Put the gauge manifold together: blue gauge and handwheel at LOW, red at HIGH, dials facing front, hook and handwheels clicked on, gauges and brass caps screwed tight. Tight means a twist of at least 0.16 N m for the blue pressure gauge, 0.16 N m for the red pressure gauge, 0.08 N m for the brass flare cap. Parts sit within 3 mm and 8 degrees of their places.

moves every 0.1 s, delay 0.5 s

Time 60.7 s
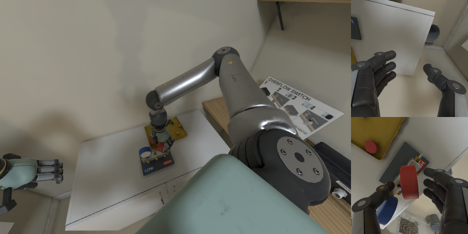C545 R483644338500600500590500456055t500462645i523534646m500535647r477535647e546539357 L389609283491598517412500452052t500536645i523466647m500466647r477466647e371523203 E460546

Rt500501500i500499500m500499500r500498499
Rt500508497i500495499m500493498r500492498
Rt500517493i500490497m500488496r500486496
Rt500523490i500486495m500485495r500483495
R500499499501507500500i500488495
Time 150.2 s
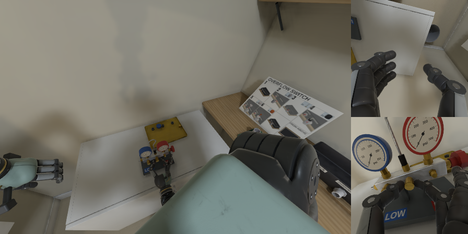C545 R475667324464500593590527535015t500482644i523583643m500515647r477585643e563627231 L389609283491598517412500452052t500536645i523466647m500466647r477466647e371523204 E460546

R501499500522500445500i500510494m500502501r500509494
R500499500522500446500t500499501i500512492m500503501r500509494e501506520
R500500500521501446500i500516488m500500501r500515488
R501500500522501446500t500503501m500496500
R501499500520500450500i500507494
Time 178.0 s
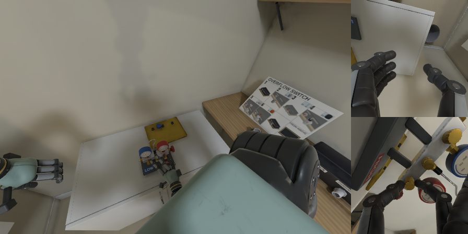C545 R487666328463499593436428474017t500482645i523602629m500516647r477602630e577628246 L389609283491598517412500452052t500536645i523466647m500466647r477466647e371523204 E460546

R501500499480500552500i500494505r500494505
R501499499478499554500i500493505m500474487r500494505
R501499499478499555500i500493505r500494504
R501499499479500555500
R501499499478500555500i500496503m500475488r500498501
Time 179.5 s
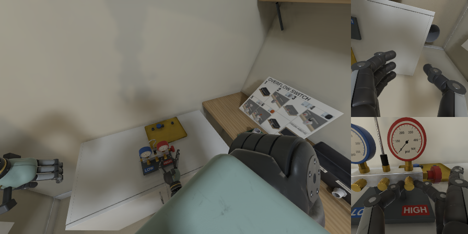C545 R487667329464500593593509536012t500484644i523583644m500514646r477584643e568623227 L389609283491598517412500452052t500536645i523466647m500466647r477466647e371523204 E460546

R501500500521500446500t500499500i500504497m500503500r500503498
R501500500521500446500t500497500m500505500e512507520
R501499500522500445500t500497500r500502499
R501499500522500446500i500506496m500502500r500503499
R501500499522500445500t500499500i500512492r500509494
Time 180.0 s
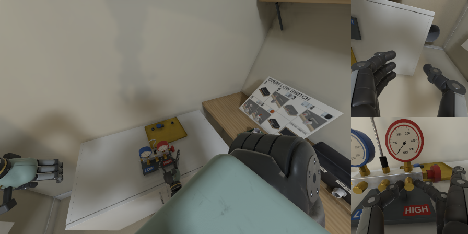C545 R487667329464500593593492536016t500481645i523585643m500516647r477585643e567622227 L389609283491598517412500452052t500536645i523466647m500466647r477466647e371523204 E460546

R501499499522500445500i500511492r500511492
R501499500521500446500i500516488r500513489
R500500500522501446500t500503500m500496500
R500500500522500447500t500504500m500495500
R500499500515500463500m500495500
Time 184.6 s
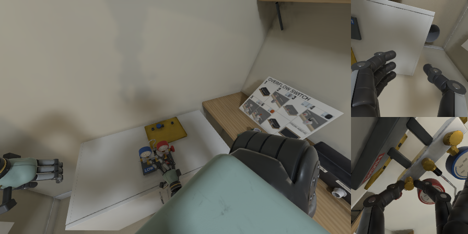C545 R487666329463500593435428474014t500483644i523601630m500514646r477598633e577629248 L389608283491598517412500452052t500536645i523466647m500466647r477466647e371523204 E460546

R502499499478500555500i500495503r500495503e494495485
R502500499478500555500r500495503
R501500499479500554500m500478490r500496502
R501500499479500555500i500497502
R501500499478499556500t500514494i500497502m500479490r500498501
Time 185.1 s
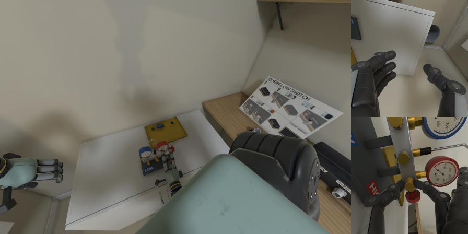C545 R487666329464500593519402507012t500483644i523590639m500514646r477589639e574627239 L389608283491598517412500452052t500536645i523466647m500466647r477466647e371523204 E460546

R502500499479499554500t500513495m500481491r500498501
R502499499485500537500t500506498i500499500m500491497r500499500
Rt500500499i500502499m500500501r500501500
R502499499506500486500t500499500m500501500
R501499500516500461500e511506515
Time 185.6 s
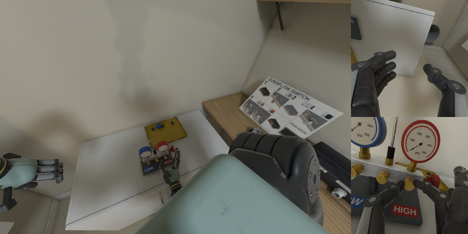C545 R487667329464500593591476535012t500483644i523586642m500514646r477583643e569624229 L389609283491598517412500452052t500536645i523466647m500466647r477466647e371523204 E460546

R501499500520500449500t500499500m500500499
R501499500522500445500t500498499m500501499
R501500500522500445500t500496500m500503500
R501500500521500446500m500503500
R501499500521500447500t500499500i500501499r500501499
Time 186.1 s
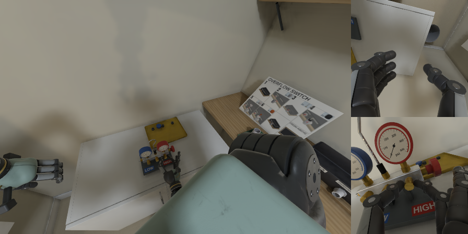C545 R487667329464500593589529535015t500482645i523585642m500515647r477583643e566622225 L389609283491598517412500452052t500536645i523466647m500466647r477466647e371523204 E460546

R501499500522500446500i500506496m500502500r500507495
R500499500522500447500i500508495r500509494e506507521
R500500500521501447500t500500501i500516488m500499500r500518487
R501500500522501445500t500503500m500496500
R501499499521500447500t500504500
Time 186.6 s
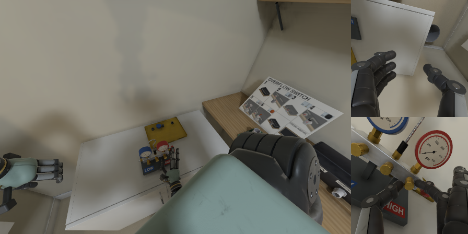C545 R487667329463500593568432527020t500479644i523586642m500517646r477584643e572625234 L389609283491598517412500452052t500536645i523466647m500466647r477466647e371523204 E460546

R500499499515500461500t500505500m500495500
R501500500506500485500t500505500m500496500
Rt500503499m500495498
Rt500511495i500498502m500483492r500498502
Rt500517492i500494505m500473486r500494505
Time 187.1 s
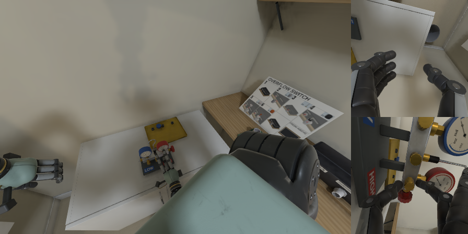C545 R486666329464500593465408486022t500479645i523599633m500518646r477599633e575628244 L389609283491598517412500452052t500536645i523466647m500466647r477466647e371523204 E460546

R501499500493500517500i500492507m500475487r500492506
R501499499484500539500t500517493i500493506m500473487r500493506
R501499499480500551500t500518492i500494505m500473486r500494505
R502499499478500555500i500494504r500493504e495496484
R502499499478500554500i500495504m500474487
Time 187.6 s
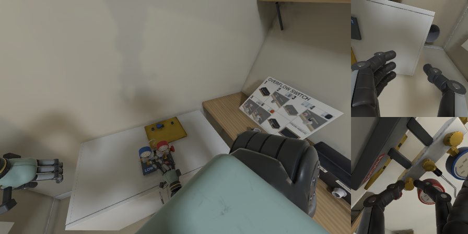C545 R486666329463500593435428474014t500483645i523602629m500515646r477602630e576629247 L389608283491598517412500452052t500536645i523466647m500466647r477466647e371523204 E460546

R502499499478500555500
R502500499478500556500t500517492i500496503
R502500499479500555500
R502500499479500554500i500499501e491495485
R502500499478500554500
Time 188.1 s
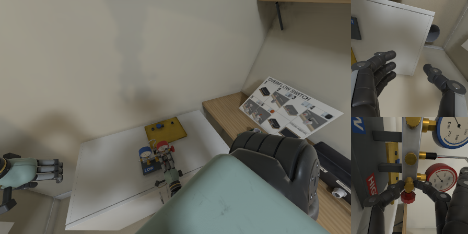C545 R486666329463500593498400499012t500483644i523592638m500513645r477592638e575627241 L389608283491598517412500452052t500536645i523466647m500466647r477466647e371523204 E460546

R501500499479500554500
R501500499479500555500t500516494m500477489r500505497
R502500499485499538500t500507498m500489496r500502499
Rt500499500i500501500m500499500r500500501
R501500499505500486500m500501500r500499501
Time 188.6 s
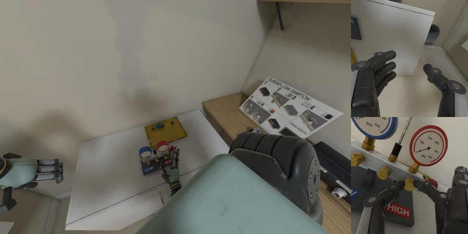C545 R487667329464500593583455532012t500483644i523587641m500513645r477583643e570624231 L389609283491598517412500452052t500536645i523466647m500466647r477466647e371523204 E460546

R501499499515500461500
R501499500521500448500t500500499m500500499r500498501e513507518
R501499500522500446500t500498500i500502499m500502500r500503498
R501500500521500446500t500497500m500503500
R501499500522500445500t500497500i500502499m500503500
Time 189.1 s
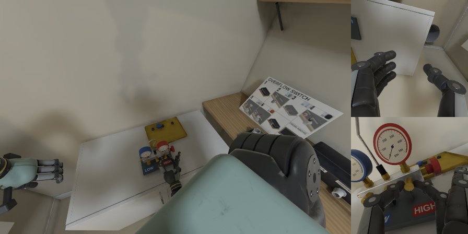C545 R487667329463500593588533535013t500483645i523587641m500514646r477585643e566622225 L389609283491598517412500452052t500536645i523466647m500466647r477466647e371523204 E460546

R501499500522500445500t500498500i500504497r500505497
R501500499522501446500i500506495r500510493e507507520
R500499500522500446500i500505496m500501500r500511492
R500499500521500446500i500512490r500513490
R501499500521500446500t500503501m500497501
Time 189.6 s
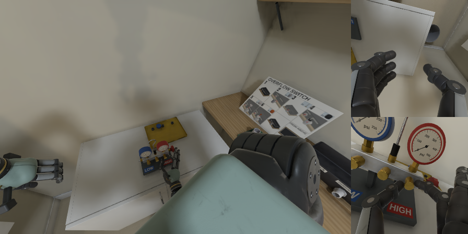C545 R487667329463500593575442530019t500480644i523589640m500517646r477585642e571625232 L389609283491598517412500452052t500536645i523466647m500466647r477466647e371523204 E460546

R501500499521500447500t500504500
R501500499516500462500i500506495m500496500
R501500500507501485500t500505500m500495500
Rt500504499i500502498m500494498
R500499500500500500500t500511496i500499501m500483493r500497502
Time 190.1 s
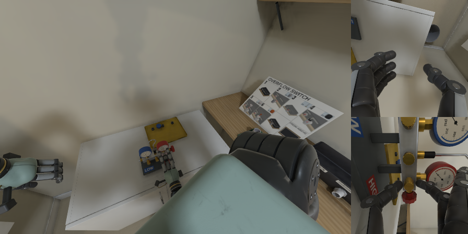C545 R486666329463500593483402493023t500478644i523593637m500520646r477597634e575628243 L389608283491598517412500452052t500536645i523466647m500466647r477466647e371523204 E460546

Rt500518492i500495504m500473486r500494505
R501499499499500501500t500517492i500494505m500475487r500494505
R501499499493500517500i500494505m500476488r500494505
R501499499485500539500i500494505m500477489r500494505
R502499499480500551500t500516493i500494505r500493505
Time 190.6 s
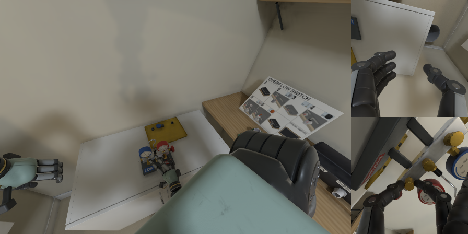C545 R486666329464499593435428474016t500482645i523602630m500516647r477602630e576629247 L389608283491598517412500452052t500536645i523466647m500466647r477466647e371523204 E460546

R502499499478500555500i500494504m500476489r500493505
R501499499479500555500e495495486
R501499499479500555500i500497502r500496503
R502500499479499554500i500495503m500477489
R502500499478499555500r500499500
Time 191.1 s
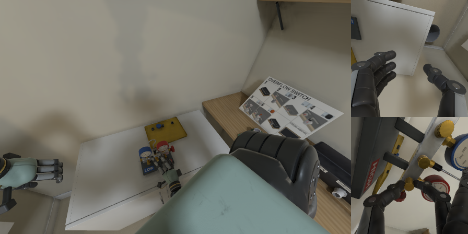C545 R486666329464500593450416480012t500483644i523596635m500513646r477595635e575628244 L389608283491598517412500452052t500536645i523466647m500466647r477466647e371523204 E460546

R501500499478500556500t500515494i500497502r500501499
R501500499478500555500i500498501m500478490
R501500499479500554500i500498501
R501500499479500553500t500514495i500499500m500480491e490495486
R501500499485499537500t500506498i500501500m500491497r500502499
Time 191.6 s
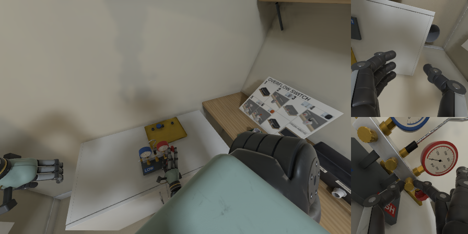C545 R486667329464500593556420521012t500483644i523588640m500514646r477588641e572626235 L389609283491598517412500452052t500536645i523466647m500466647r477466647e371523204 E460546

Rt500499500i500502499m500499500r500501500
R501499499506500486500m500501500
R501499499516500461500t500499500
R501499500521500448500m500500499
R501499501521500446500t500498500i500502499m500502499r500503498
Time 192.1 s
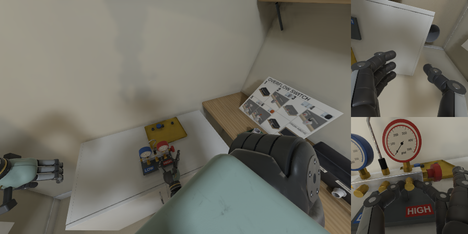C545 R487667329464500593591520535013t500484644i523584643m500514646r477584643e566622226 L389609283491598517412500452052t500536645i523466647m500466647r477466647e371523204 E460546

R501499500522500445500t500496499m500504499
R501499500522500445500t500496500r500502499
R501500500521501446500i500504497r500505497e508507520
R501500500521501446500t500499501i500510493m500501501r500510493
R501499500522500446500i500516488r500507495
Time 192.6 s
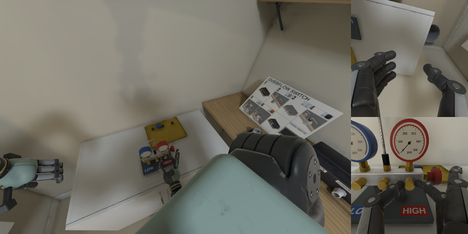C545 R486667329463500593592482536017t500482645i523582645m500517647r477585643e569624229 L389609283491598517412500452052t500536645i523466647m500466647r477466647e371523204 E460546

R501499499522500446500i500519486m500501500r500511491
R501500499522500446500t500503500m500497500r500509493
R500500500521500447500t500505500m500495500
R500499500515500461500t500505500
R501499500506500484500t500505500i500502498m500495500
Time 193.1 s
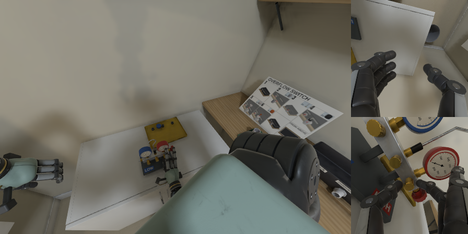C545 R486666329464500593525404510024t500478645i523584643m500520646r477591639e574627239 L389609283491598517412500452052t500536645i523466647m500466647r477466647e371523204 E460546

Rt500503498m500495498
Rt500510496i500498501m500486494r500496504
Rt500515493i500495504m500479489r500494505
R501499499494500515500t500517493i500493505m500478489r500494505
R501499499486500535500t500519492i500494504m500476488r500494505
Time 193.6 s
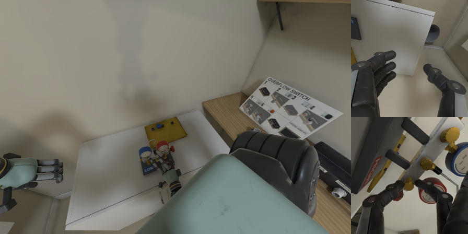C545 R486666329463500593441423476019t500480645i523601631m500518647r477601630e576629248 L389609283491598517412500452052t500536645i523466647m500466647r477466647e371523204 E460546

R501499499482500546500t500520491i500497502m500474487r500494505
R502499498480500551500t500519491i500499500r500493505
R502499499480500551500i500501499r500494504e495497486
R501500499480500550500m500475487
R502500498481500549500t500518492r500495503
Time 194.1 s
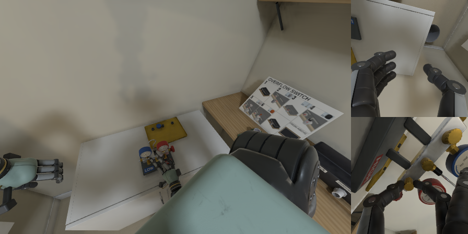C545 R486666329463500593443421477013t500483644i523594637m500513645r477598633e576629247 L389609283491598517412500452052t500536645i523466647m500466647r477466647e371523204 E460546

R502500498481500549500
R502500499480500549500r500495503
R502500499480500549500
R502500498480500550500
R501500498481500549500t500516493i500505497m500478489r500498501e492496488
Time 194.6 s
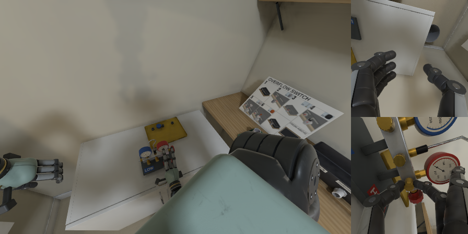C545 R486666329464500593530405511012t500483644i523585643m500513645r477589640e574627238 L389609283491598517412500452052t500536645i523466647m500466647r477466647e371523204 E460546

R501500499487500534500t500507497i500502499m500489496r500499500
Rt500499500i500499500m500499500r500501500
R501500498505500487500i500498501m500501500
R501499499514500464500t500499500
R501499500519500453500i500498502m500500499
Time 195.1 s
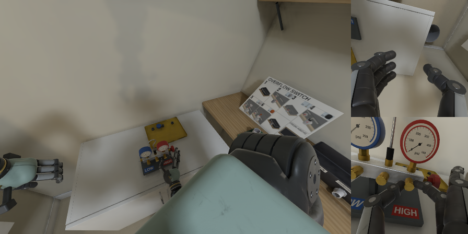C545 R487666329464500593591477535012t500483644i523584643m500513645r477584643e569624229 L389609283491598517412500452052t500536645i523466647m500466647r477466647e371523204 E460546

R501499500520500450500t500498500i500501499m500501500r500502498
R501500500519500451500t500497500i500503498m500502500
R501500499519500451500i500504498m500502500r500501499
R501499499519500451500t500499500r500499500
R500499500520500450500i500507495r500509494
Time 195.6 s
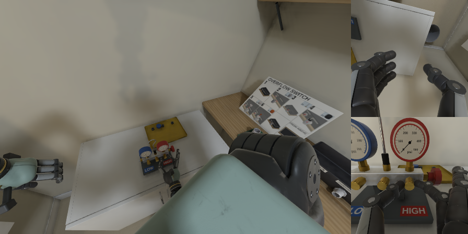C545 R486667329464500593593491536016t500482644i523584643m500516646r477586642e569624229 L389608283491598517412500452052t500536645i523466647m500466647r477466647e371523204 E460546

R500499500520500451500t500499500i500508495m500502500r500516489
R501499500520500451500t500500501i500515489m500501501r500521484e505505519
R501500500519500451500t500503500i500514489m500497501
R501500500519501452500t500504500
R501499500514501466500t500505500m500495500
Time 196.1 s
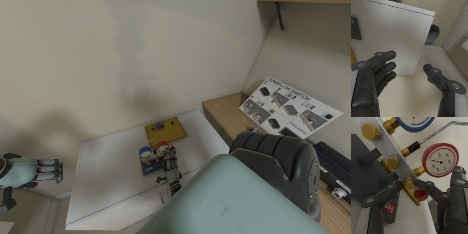C545 R486666329464500593534407513021t500479645i523585642m500518646r477582644e573626238 L389609283491598517412500452052t500536645i523466647m500466647r477466647e371523204 E460546

R501499500505500486500t500505500m500496500
Rt500506498i500502498m500491497r500504496
Rt500513494i500499501m500479490r500501499
R500499500500500502500t500517492i500495504m500473486r500498502
R500499500495500513500t500514493i500493505m500478489r500496503
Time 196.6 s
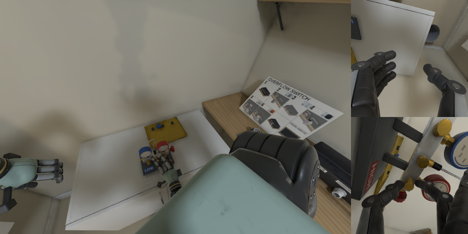C545 R486666329464500593445420478019t500480645i523600632m500517647r477597634e576629247 L389609283491598517412500452052t500536645i523466647m500466647r477466647e371523204 E460546

R501499499489500529500t500516494i500493505m500478490r500495503
R501499499485500538500t500516493i500493505m500477489r500495503
R501499499484500541500t500517493i500493504m500476489r500494504
R501499499484500541500i500493504r500493504e497497490
R501499499484500541500
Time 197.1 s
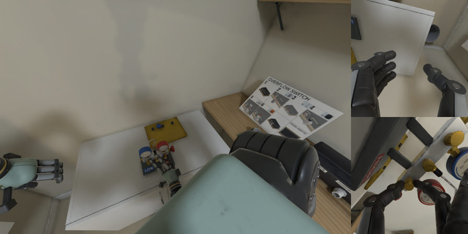C545 R486666329464500593435428475013t500483645i523599633m500514646r477597634e576629248 L389609283491598517412500452052t500536645i523466647m500466647r477466647e371523204 E460546

R502500499489500528500i500494503m500477489r500495503
R501500498495500512500t500516493i500494503m500478489r500495503
hold
Rt500515494i500495502m500479490r500497501
hold
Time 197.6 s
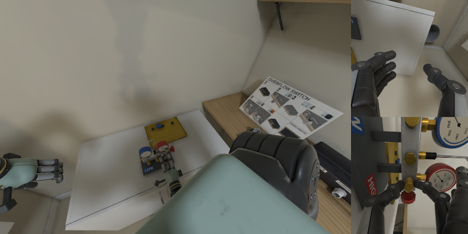C545 R486666329464500593497400499012t500483644i523587641m500513646r477588640e574628242 L389609283491598517412500452052t500536645i523466647m500466647r477466647e371523204 E460546

R501499498497499507500r500499500
R501499498494499517500r500498501
R501500499494500516500t500515494
hold
hold
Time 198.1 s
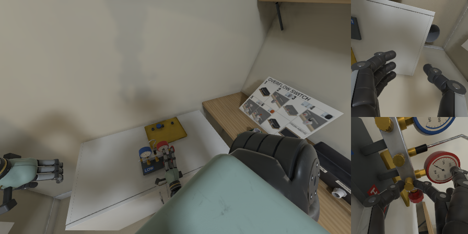C545 R486666329464500593522403508012t500483644i523580644m500513646r477581644e574627239 L389609283491598517412500452052t500536645i523466647m500466647r477466647e371523204 E460546

Rt500514494m500480491r500499500
hold
R501499499497500508500
R501499499493500517500
R501499499494500515500
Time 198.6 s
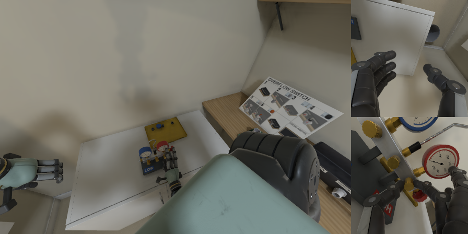C545 R486666329464500593539409515012t500483644i523578645m500513646r477578645e573626238 L389609283491598517412500452052t500536645i523466647m500466647r477466647e371523204 E460546

R502500499497500507500
hold
Rt500514495
Rm500481491
R503501499497500507500
R503501499493500517500t500513495
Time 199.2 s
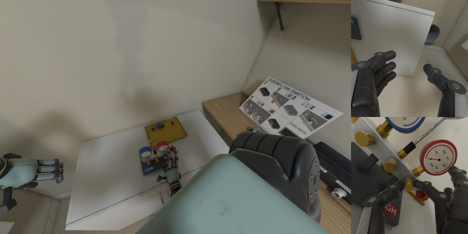C545 R486666329464500593552417520013t500483644i523578645m500513646r477577645e572626236 L389609283491598517412500452052t500536645i523466647m500466647r477466647e371523204 E460546

R502501500494500515500
R502500499497500507500t500512495m500482492
R502500499
hold
Rt500511496m500484493
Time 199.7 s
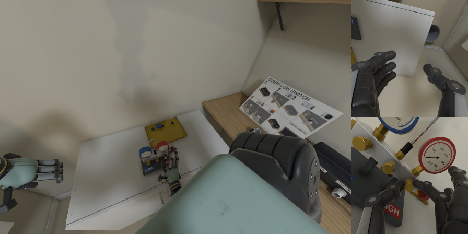C545 R486666329463500593558422523013t500483645i523578645m500514646r477577645e572626235 L389609283491598517412500452052t500536645i523466647m500466647r477466647e371523204 E460546

Rt500505498m500493497
R502500499500500499500t500499500m500500501
R502500497m500501500
R503500495500500501500t500499500
R506499489t500499500m500500499
R508499482t500498500m500501499
R515495480t500494500i500505498m500506500r500505498
R525490481t500492500i500515492m500509500r500515492
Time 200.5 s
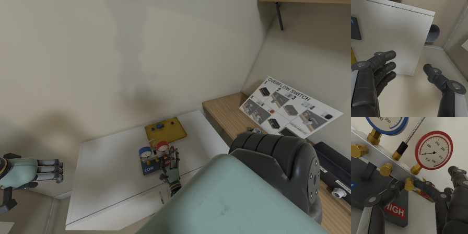C545 R486667329463500593568432527014t500483645i523578645m500515647r477577645e572625234 L389609283491598517412500452052t500536645i523466647m500466647r477466647e371523204 E460546

R535483484i500517491r500517491e532479492
R542476487i500516490r500515490
R540474488i500512491r500511491
R534477487i500506495r500505496
R521485490r500509493
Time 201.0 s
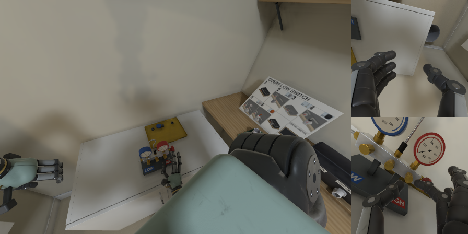C545 R490666322463500593569432527019t500480645i523578645m500517646r477578645e575621230 L389609283491598517412500452052t500536645i523466647m500466647r477466647e371523204 E460546

R508494496i500504496
Rr500504496
Ri500504496r500502498
Ri500504496r500502498
Ri500504496r500503498
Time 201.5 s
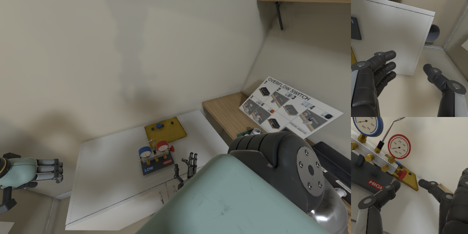C545 R509654314463500593568432527033t500473645i523598633m500525646r477596635e593606225 L388608283491598517412500452052t500536645i523466647m500466647r477466647e370523204 E460546

Rr500504496
R502500498r500502498
Ri500506494
hold
hold
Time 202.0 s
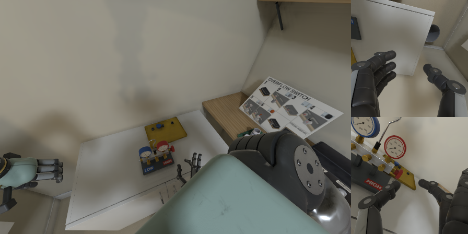C545 R511653313463500593569432527034t500473645i523598633m500525646r477600632e595605225 L388609283491598517412500452052t500536645i523466647m500466647r477466647e371523204 E460546

Ri500504496 B500500499
B500499493
B500497483
B500495471
B500493460
Ri500504496 B501492451
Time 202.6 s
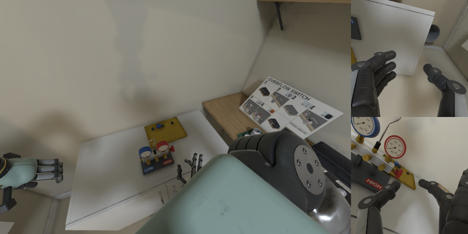C545 R511653313463500593569432527034t500473645i523599632m500525646r477603629e594604225 L388608283491598517412500452052t500536645i523466647m500466647r477466647e371523204 E460546

B501490443
B500489435
B500488430
Ri500504496 B500488427
B500487422
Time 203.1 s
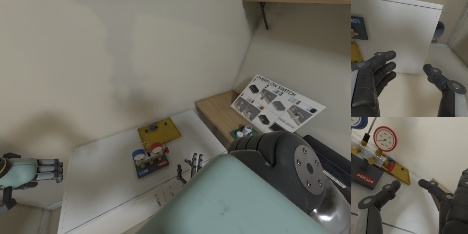C545 R512653313464500593569432527034t500473645i523598633m500525646r477603629e595605225 L389609283491598517412500452052t500536645i523466647m500466647r477466647e371523205 E460546

B500487422
B500486422
Ri500504496 B500487426
B500488428
B500489435
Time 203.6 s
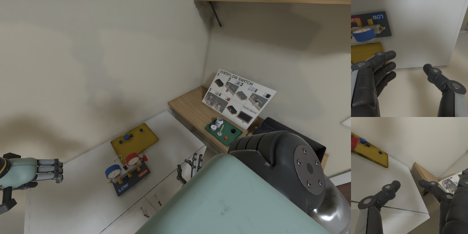C545 R512653313463500593569432527034t500473645i523598633m500525646r477603629e595604223 L389608283491598517412500452052t500536645i523466647m500466647r477466647e371523209 E460546

B500490441
Ri500504496 B500492450
B500493460
B501495470
B501497481
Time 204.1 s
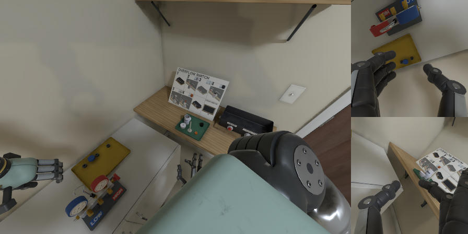C545 R511653313463500593569432527034t500473645i523598633m500525646r477603629e594604224 L388608283491598517412500452052t500536645i523466647m500466647r477466647e371523204 E460546

B500499491
Ri500504496
hold
hold
hold
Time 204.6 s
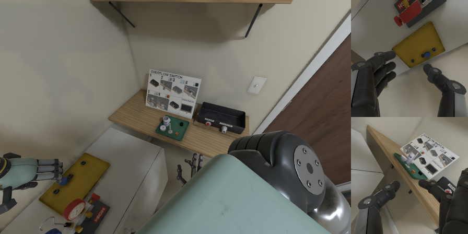C545 R511653313463500593569432527034t500473645i523597634m500525646r477603629e594604224 L388608283491598517412500452052t500536645i523466647m500466647r477466647e370523204 E460546

Ri500504497
hold
hold
Ri500504496
hold
